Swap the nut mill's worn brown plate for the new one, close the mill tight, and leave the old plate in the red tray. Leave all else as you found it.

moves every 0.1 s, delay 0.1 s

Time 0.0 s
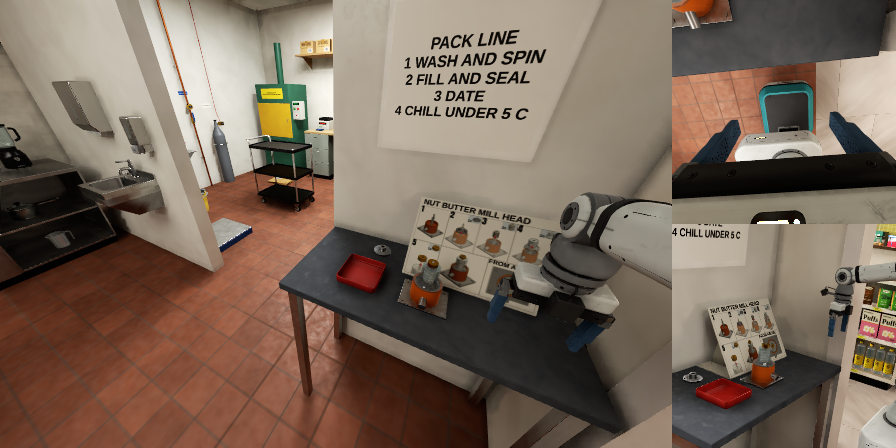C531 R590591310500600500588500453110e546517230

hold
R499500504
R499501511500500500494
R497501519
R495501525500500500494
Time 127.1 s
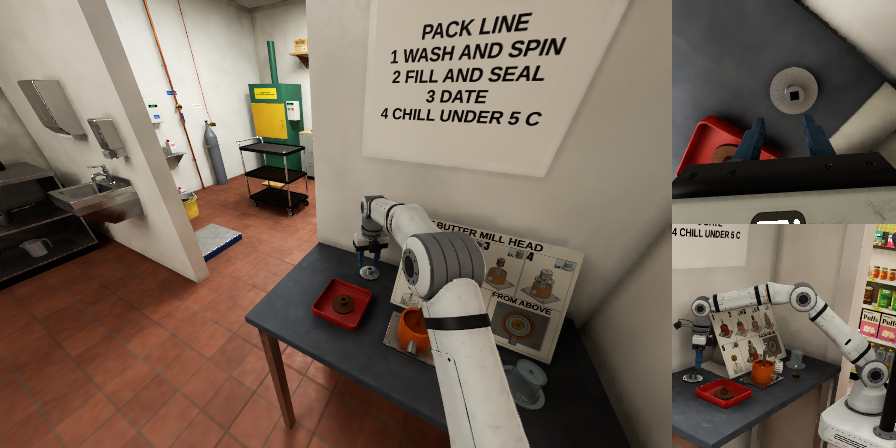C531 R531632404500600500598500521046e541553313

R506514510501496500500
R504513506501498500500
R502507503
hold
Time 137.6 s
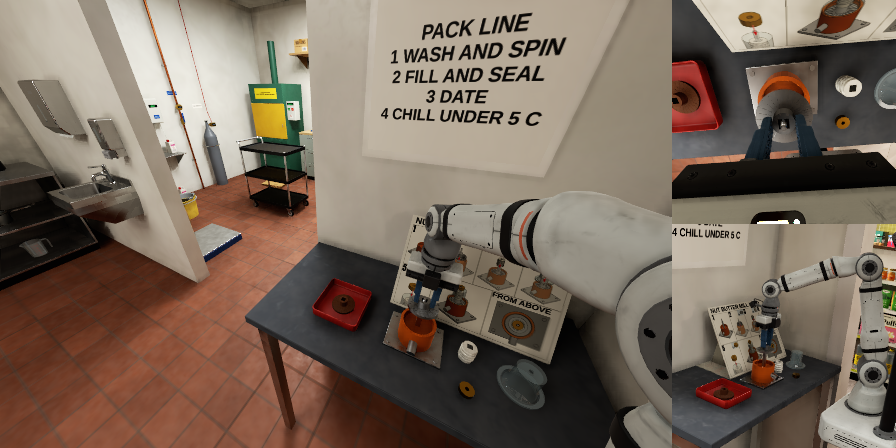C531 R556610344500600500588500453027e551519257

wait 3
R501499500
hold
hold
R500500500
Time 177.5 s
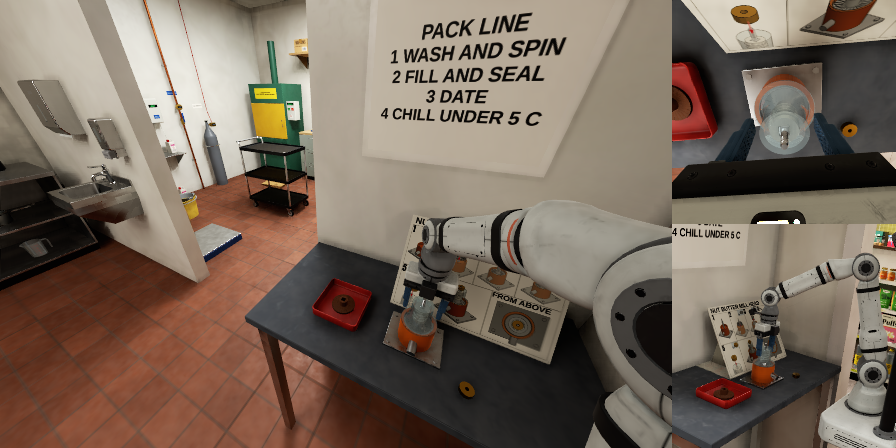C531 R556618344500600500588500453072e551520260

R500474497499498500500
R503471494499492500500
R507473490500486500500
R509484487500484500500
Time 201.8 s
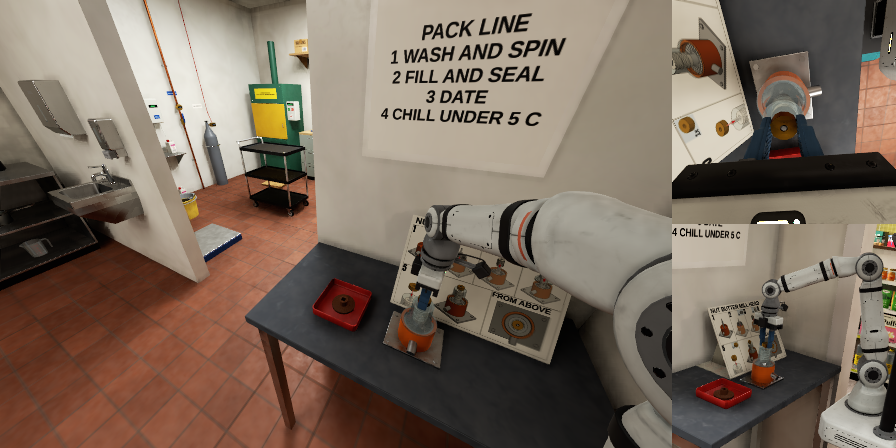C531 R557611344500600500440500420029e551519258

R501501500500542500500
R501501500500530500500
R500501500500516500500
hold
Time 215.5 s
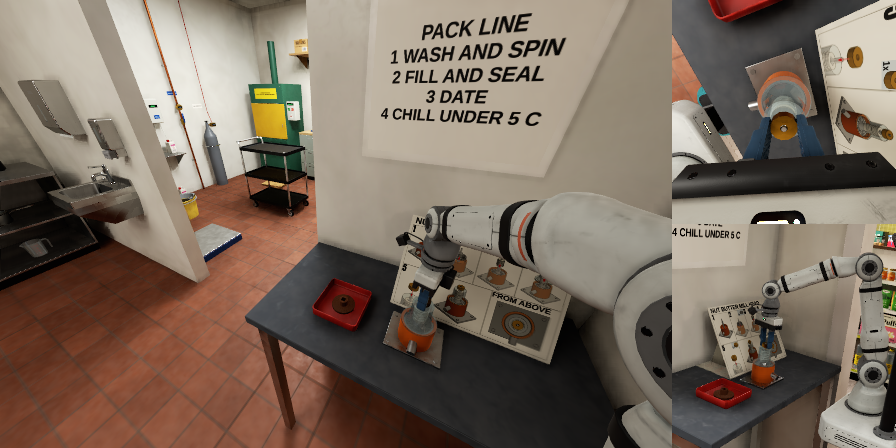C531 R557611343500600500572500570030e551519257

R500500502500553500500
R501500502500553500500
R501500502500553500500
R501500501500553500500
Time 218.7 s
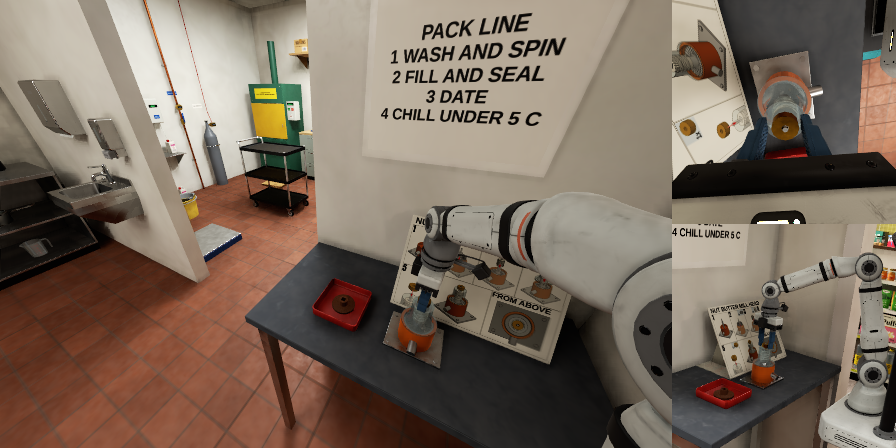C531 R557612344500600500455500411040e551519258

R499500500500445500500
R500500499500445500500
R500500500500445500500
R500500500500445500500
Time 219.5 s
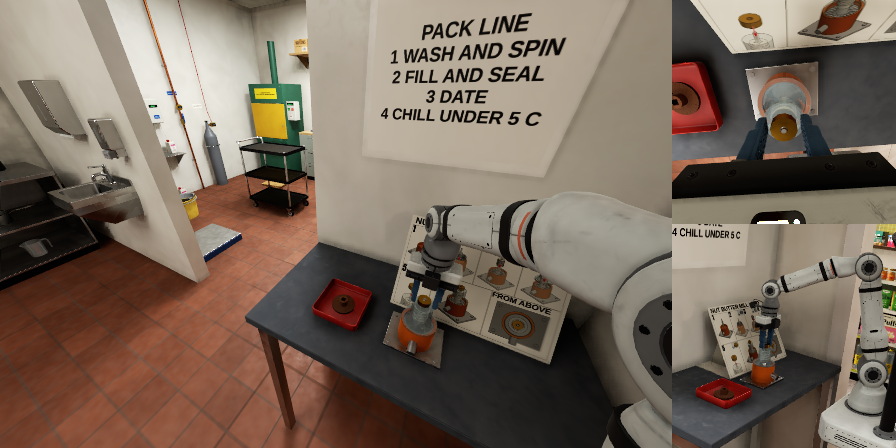C531 R557611344500600500593500463040e551519258

R500500500500445500500
R500500500500445500500
R499500500500445500500
R499500499500445499500
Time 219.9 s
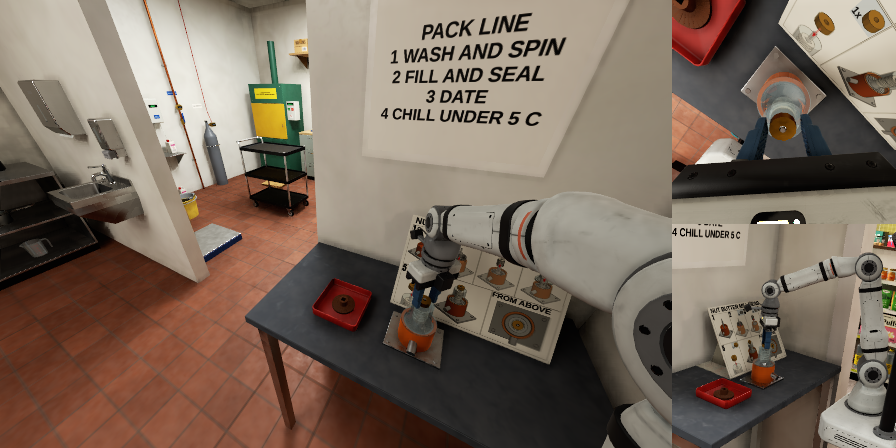C531 R557611344500600500590500543040e551519258

R500500500500445499500
R500499500500445500500
R500499500500445501500
R500500500500445500500
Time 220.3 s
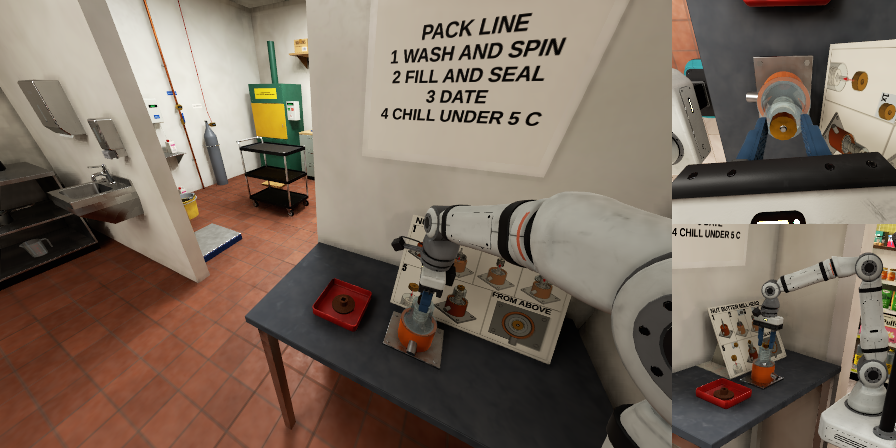C531 R557611344500600500530500595040e551519257

R500500500500445500500
R500500500500446500500
R501499500500456500500
R500500500500469500500
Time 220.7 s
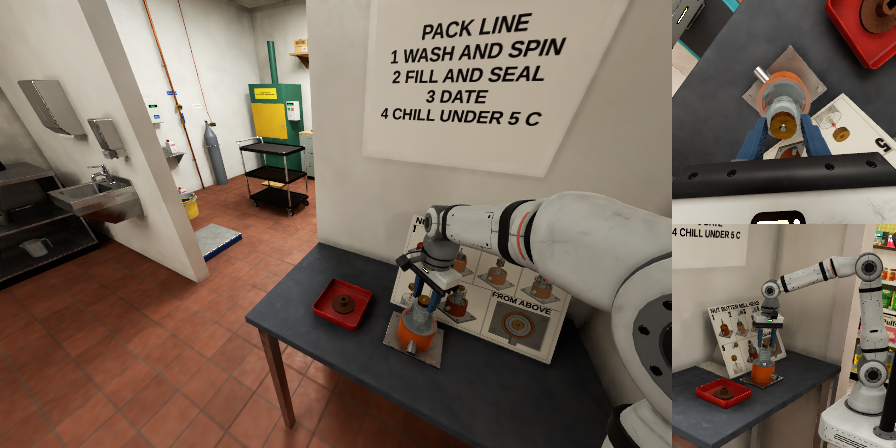C531 R557611344500600500452500588040e551519258

R500500500500483500500
hold
hold
R500500500500500500460
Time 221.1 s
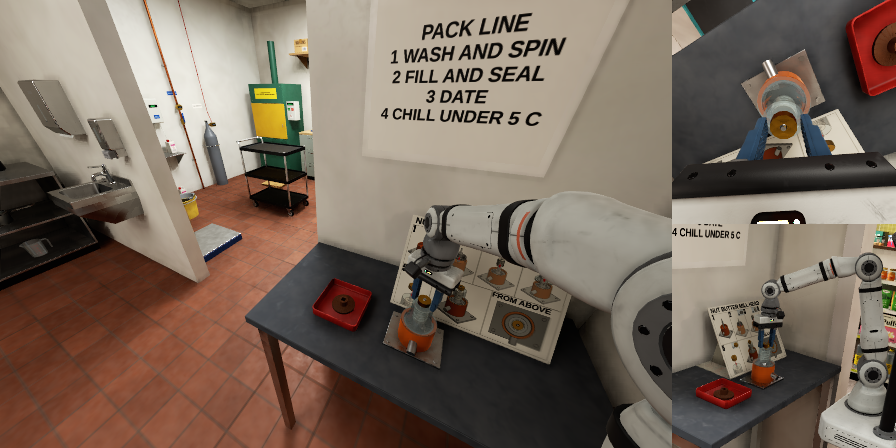C531 R557611344500600500434500575040e551519258

hold
hold
hold
hold
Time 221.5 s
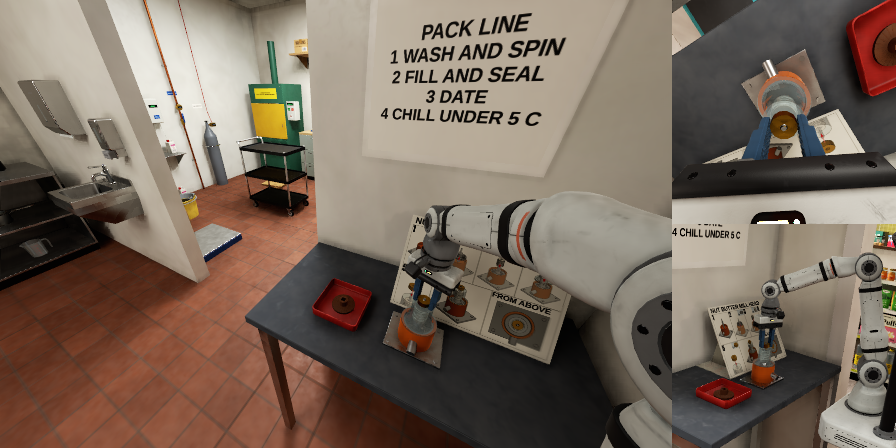C531 R557611344500600500434501575031e551519258

hold
R500500500501520500500
R500500500501539500500
R500500500500546500500
R500500500500547500500
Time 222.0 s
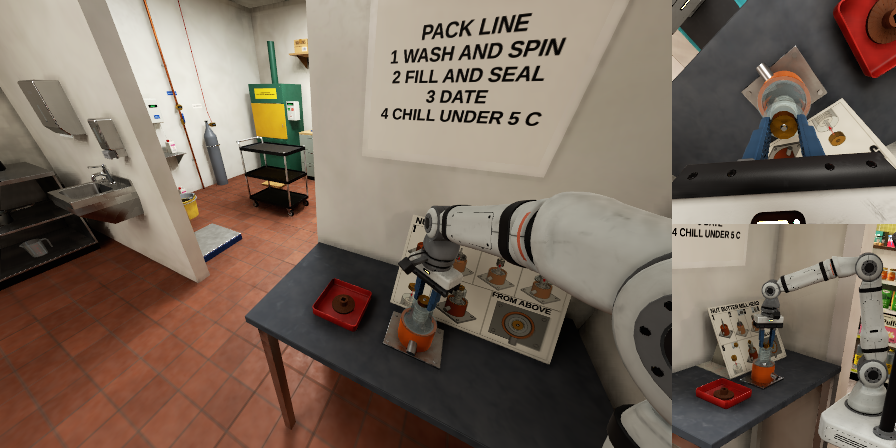C531 R557611344501600500458500591031e551519258

R500500500500547500500
R500500501500545500500
R500500501500536500500
R500500501501526500500
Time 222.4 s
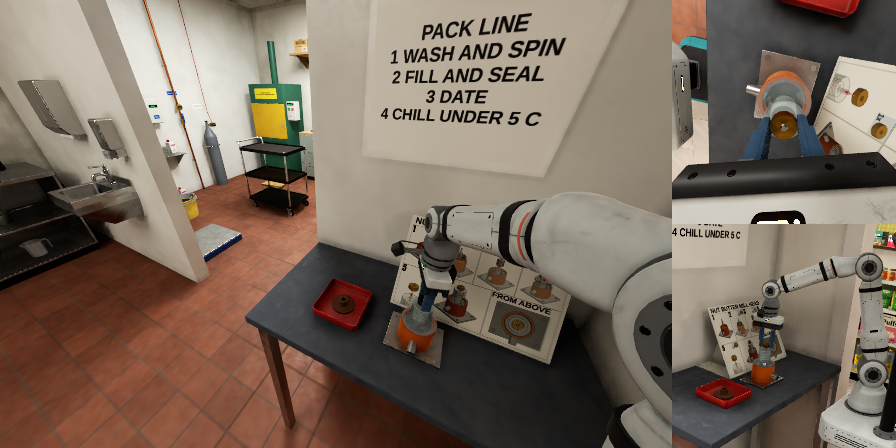C531 R557611343500600499526500597031e551519258

R500500501501522500500
R500500501500521500500
R500500501500521500500
R500500501500521500500
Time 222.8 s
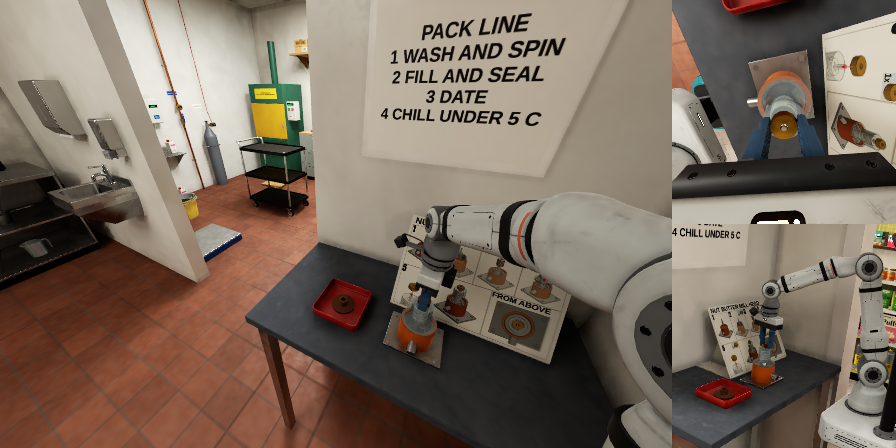C531 R557611343500600499559500581031e551519258

R500500501500521500500
R500500501500521500500
R500500502500521500500
R501500502500521500500
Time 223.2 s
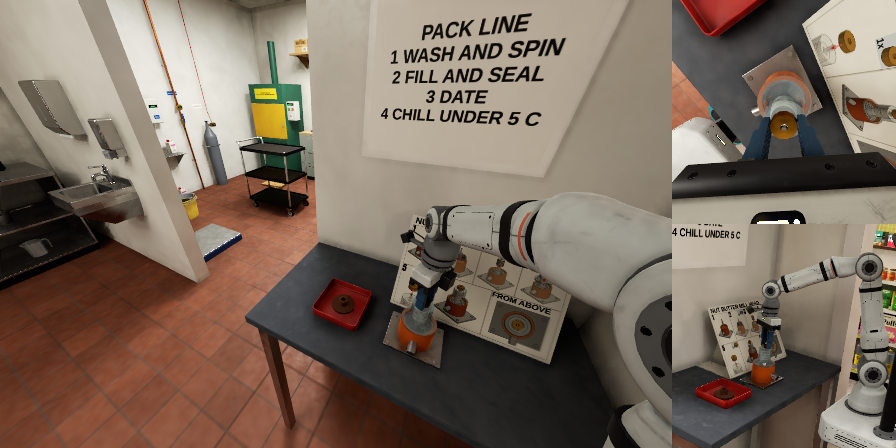C531 R557611343500600500581500558031e551519258

R501500502500521500500
R500500502500521500500
R501499502500521500500
R501499502500521500500
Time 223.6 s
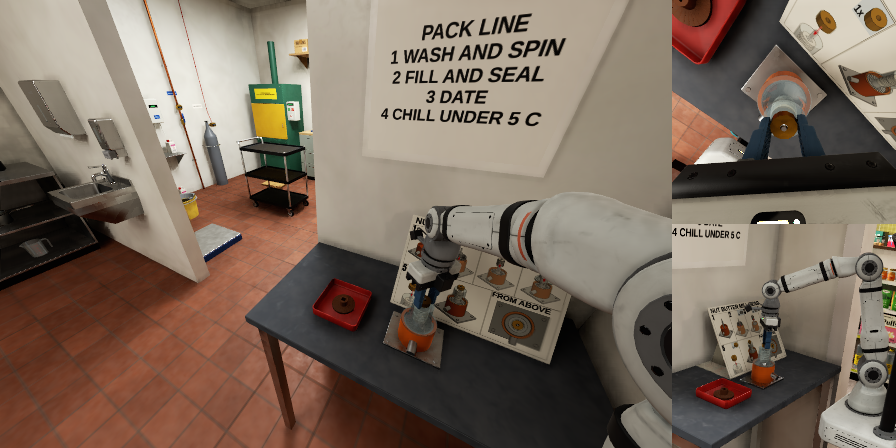C531 R557611343500600499595500530031e551519258

R501499502501521500500
R501499502501521500500
R501500502500521499500
R501500502500521499500
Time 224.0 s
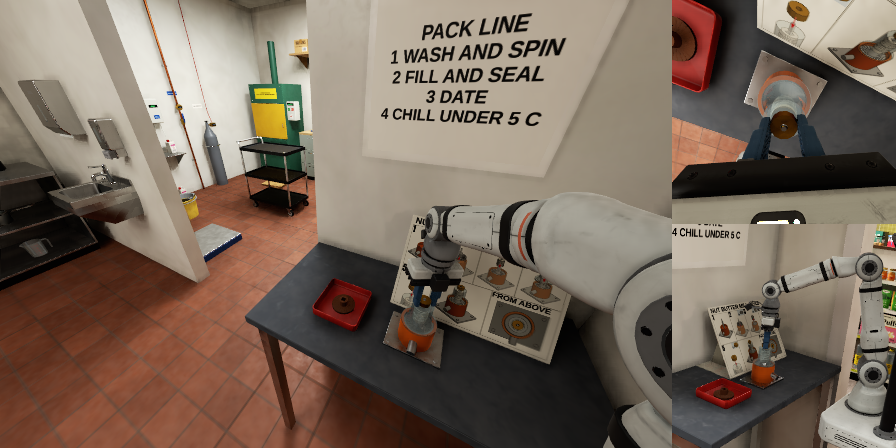C531 R556611343500600499600500499031e551519258

R501499502501521500500
R501499502501521500500
R501499502501521499500
R501499502501521499500
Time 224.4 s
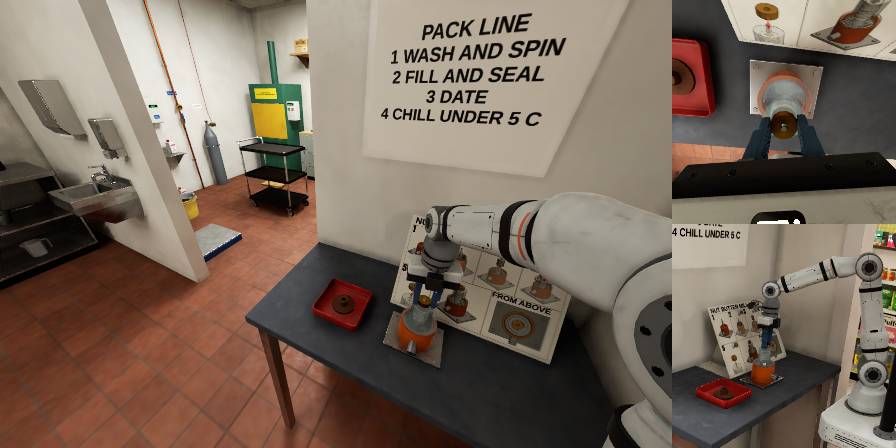C531 R556611343499600499594500467031e551519258

R501499502500521500500
R501499502500521500500
R502499502501521499500
R502499502501521499500
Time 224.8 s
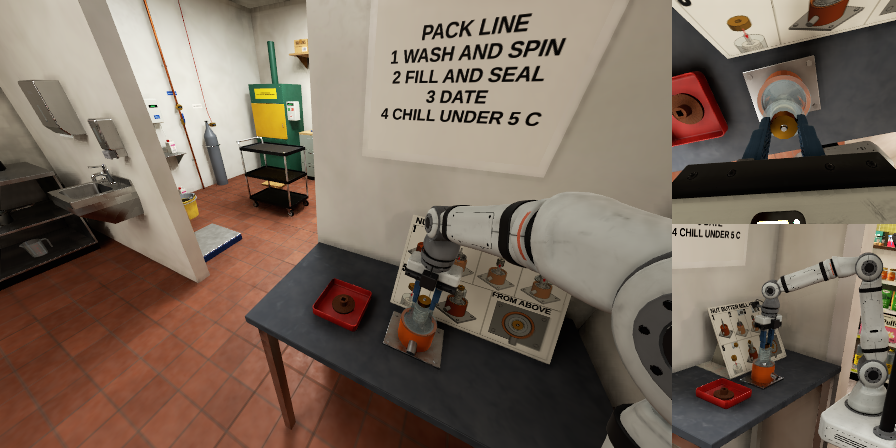C531 R556611344499600499579500439031e551519258

R502499502500521499500
R501499502500521500500
R502499502500521499500
R502500502500522499500
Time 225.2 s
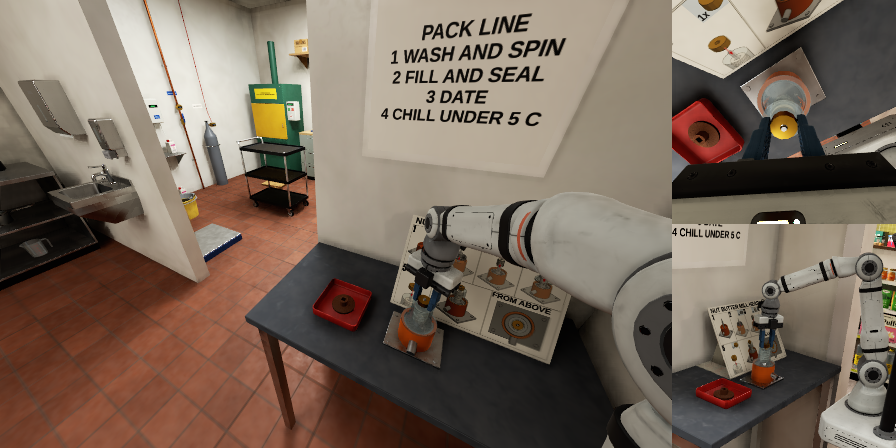C531 R556611344499600500556500417031e551519258

R502500502500522499500
R502500502500521500500
R501500501500522500500
R501500501501521499500
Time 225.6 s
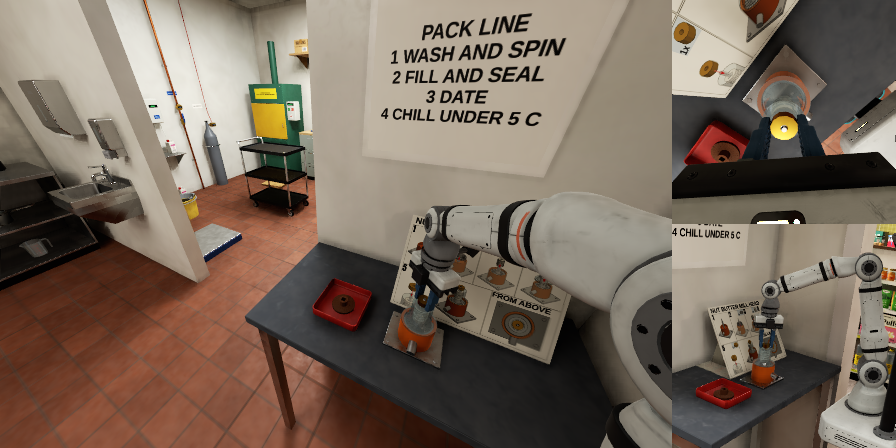C531 R556612344499600499528500404032e551519258

R500500500501516499500
R499500500500510500500
R499500501500507500500
R500500501500507500500
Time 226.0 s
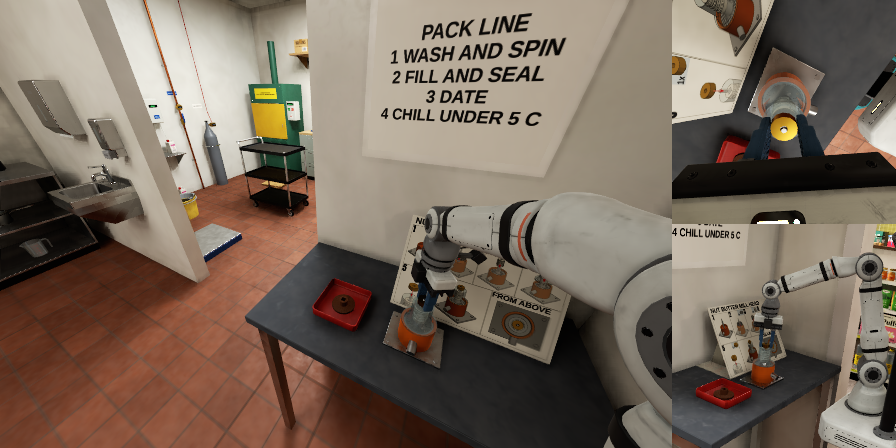C531 R557612344500600500504500400030e551519257

R500500501500507500500
R500500501500507500500
R500500501500512500500
R499499501500519500500
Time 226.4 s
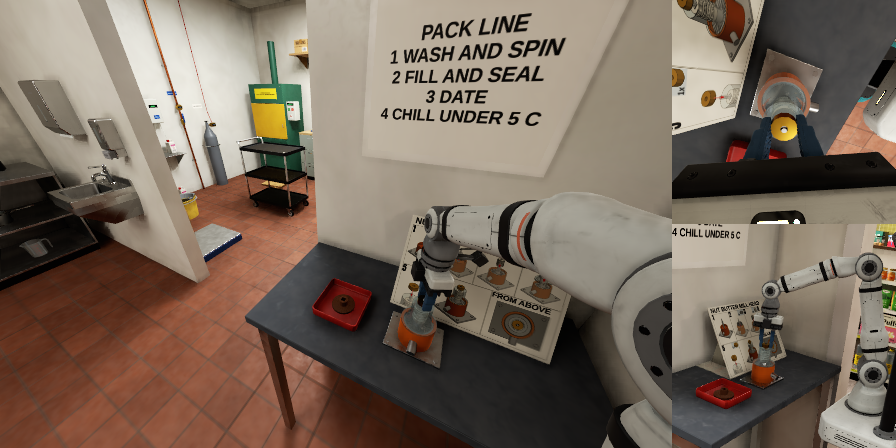C531 R557612344500600500493500400029e551519258

R499500501500522500500
R499500501501522500500
R500500500500499500500
hold
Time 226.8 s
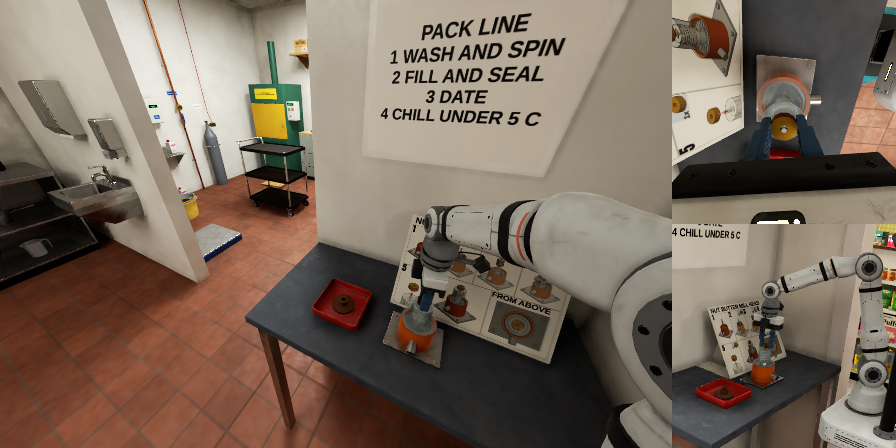C531 R557612344500600500466500406029e551519258

R500500500
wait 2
R500500500500500500500
R500500500500502500500
R500499500500504500500
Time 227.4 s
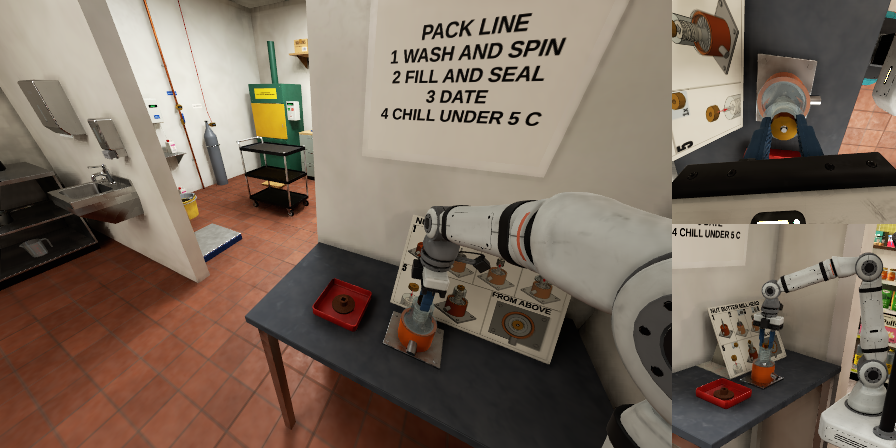C531 R557612344500600500473500404029e551519257

R500499500500506500500
R500499500500507500500
R500499500500507500500
R500499500500506500500
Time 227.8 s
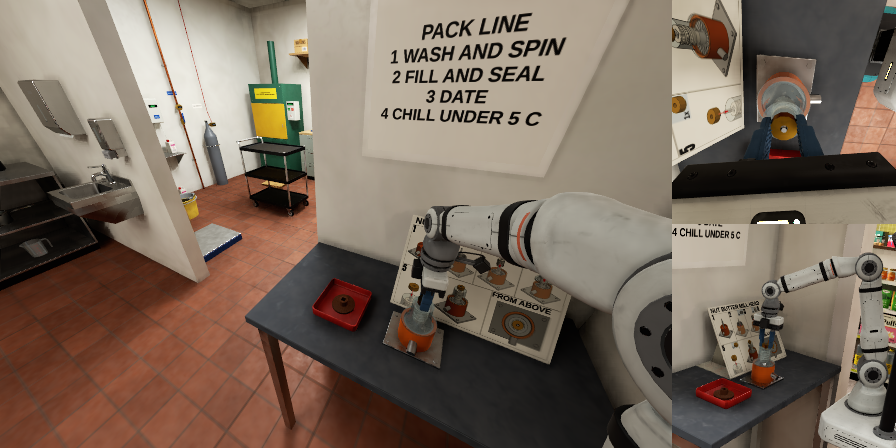C531 R557612344500600500468500405029e551519257

R500499500500505500500
R500499500500504500500
R500499500500504500500
R500499500500504500500
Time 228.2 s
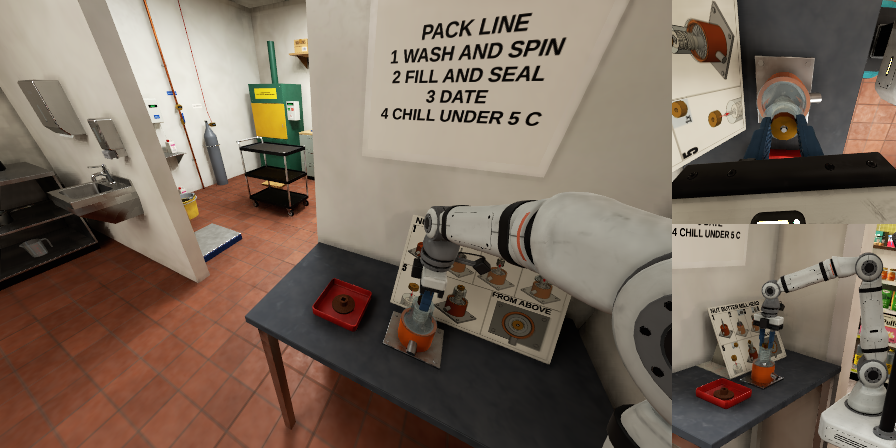C531 R557612344500600500465500406029e551519257

R500499500500504500500
R500499500500504500500
R500499500500505500500
hold
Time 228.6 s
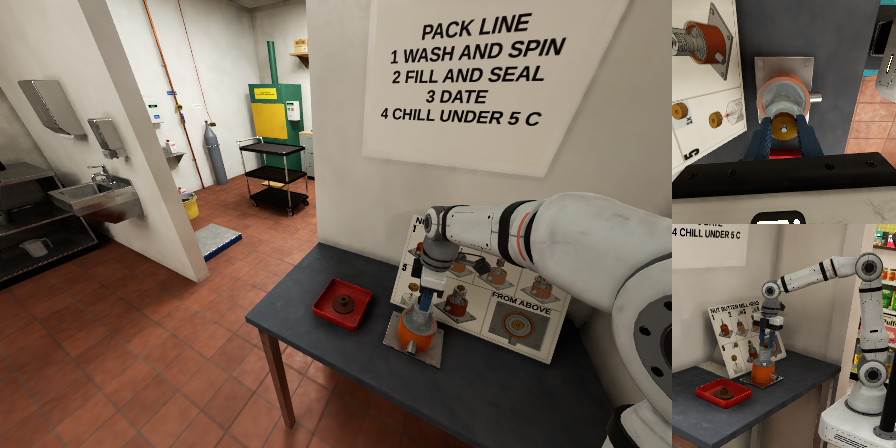C531 R557612344500600500463500407029e551519257

R500499500500504500500
R500499500500504500500
R500499500500505500500
R500499500500506500500
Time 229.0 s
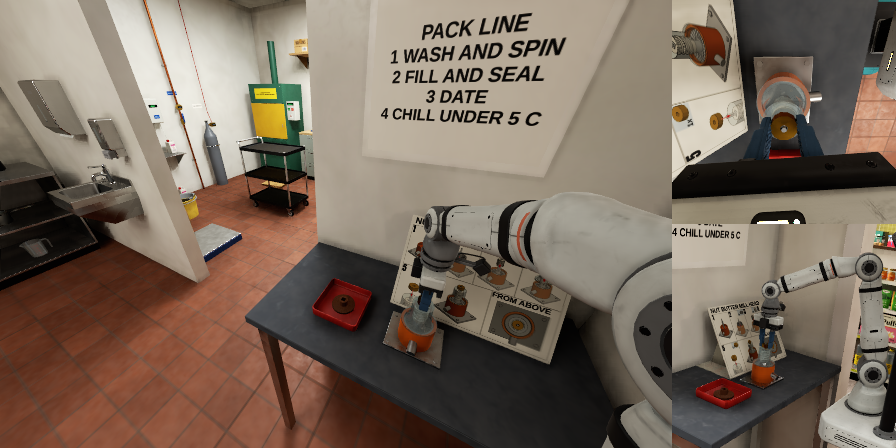C531 R557612344500600500461500408029e551519257

R500500500500507500500
R500500500500507500500
R500500500500507500500
R500500500500507500500
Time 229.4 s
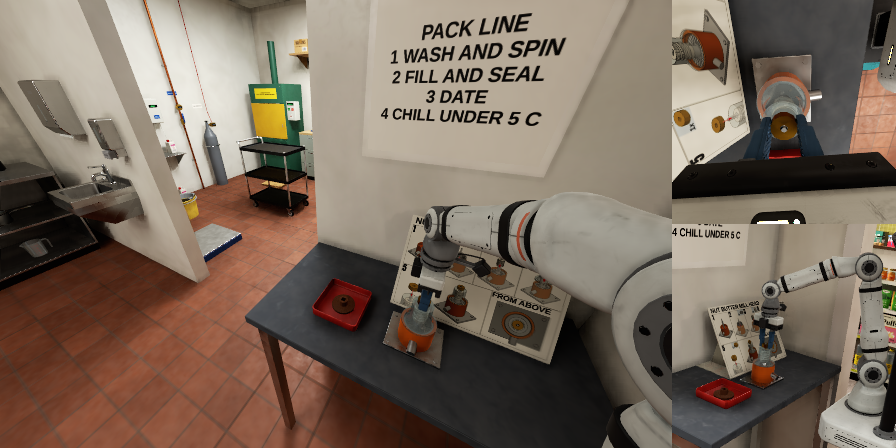C531 R557612344500600500455500410030e551519258

R500501500500507500500
hold
hold
hold
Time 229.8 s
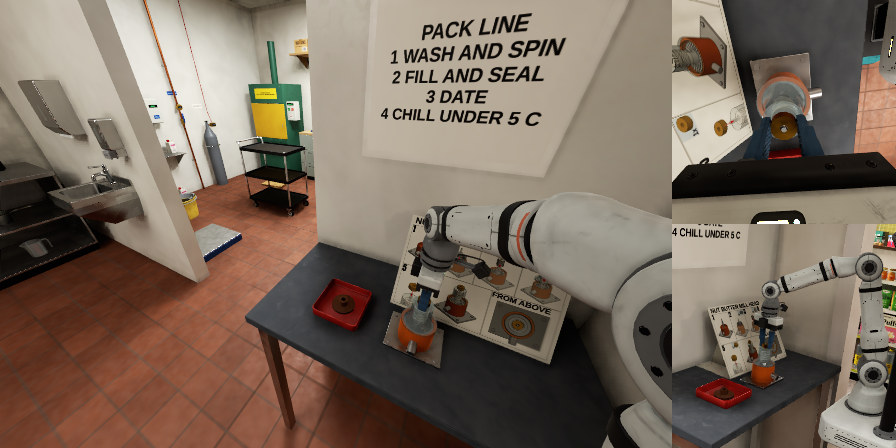C531 R557612344500600500450500413030e551519258

R500501500500504500500
R500501500500505500500
R501500500500506500500
R501500500500506500500
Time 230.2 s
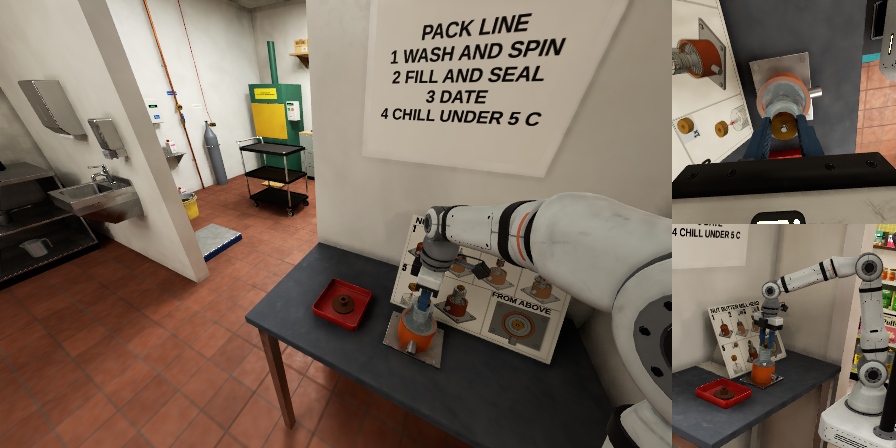C531 R557612344500600500448500415030e551519258

R500500500500506500500
R500500500500506500500
R500500500500506500500
R500500500500506500500
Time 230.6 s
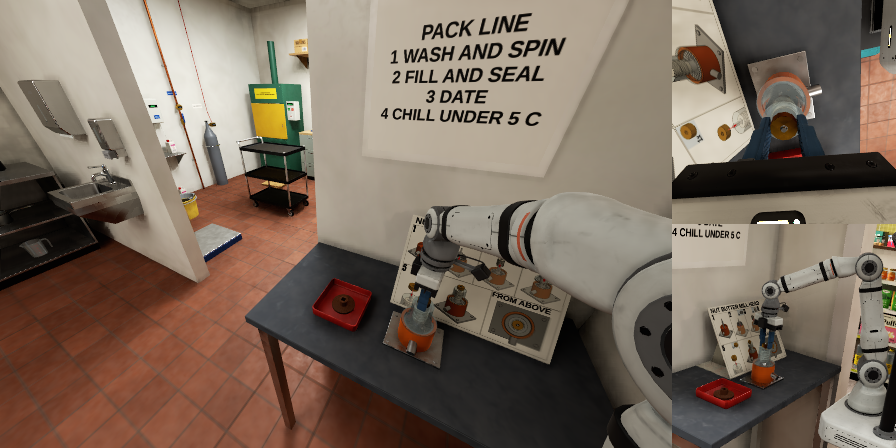C531 R557612344500600500442500418031e551519257

R501500500500506500500
R501501500500505500500
hold
hold
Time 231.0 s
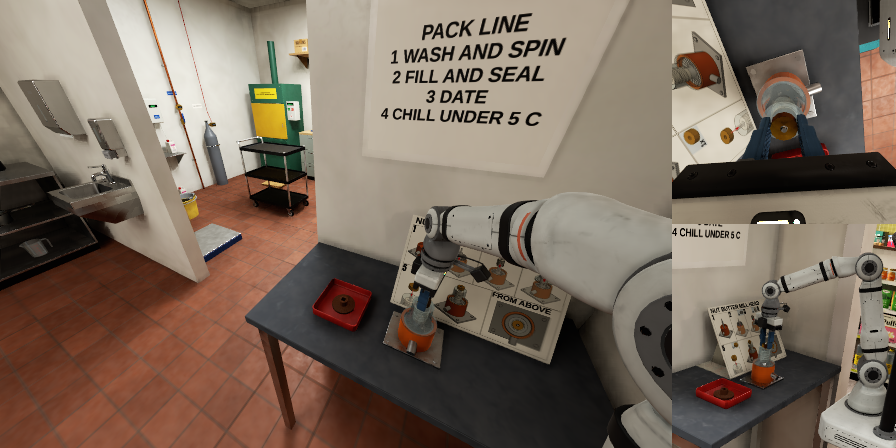C531 R557612344500600500437500422031e551519258

hold
R501500500
R501499500
hold
R500498500
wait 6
R500497500
R500496500
hold
hold
R500500499500500500500
hold
hold
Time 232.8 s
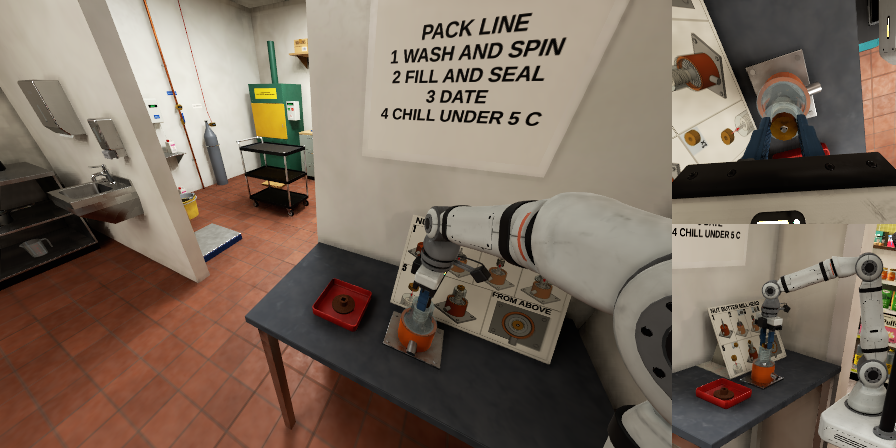C531 R557612344500600500437500422031e551519257

hold
R500500499500500500519
hold
hold
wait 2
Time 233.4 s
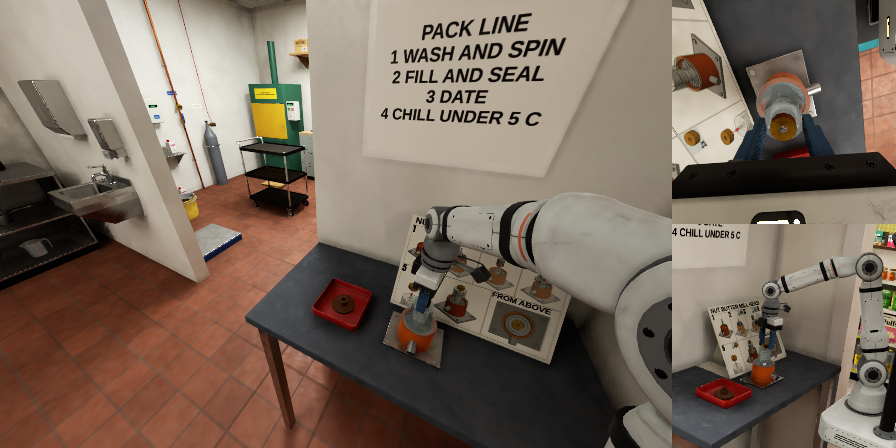C531 R557612344500600500437500422049e551519257

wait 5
R500501500500501500500
hold
hold
hold
